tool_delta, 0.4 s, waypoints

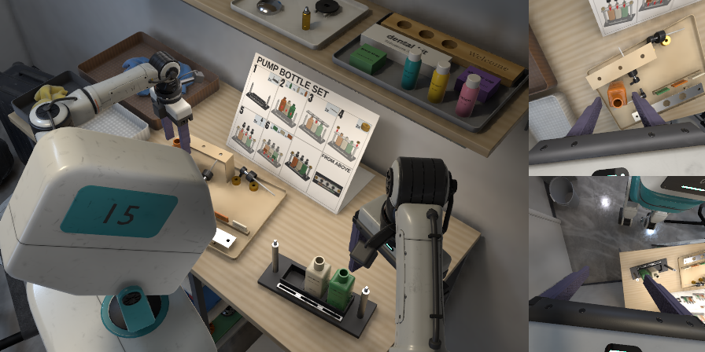R 173 757 432, 0 100 0, -54 0 84, 128. L -255 1091 1104, 0 100 0, 63 0 -78, 72. Base. Camera 1226, -1 74 67, 100 1 0

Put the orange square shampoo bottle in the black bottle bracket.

R500500500 L499500533500500500500 B500500500
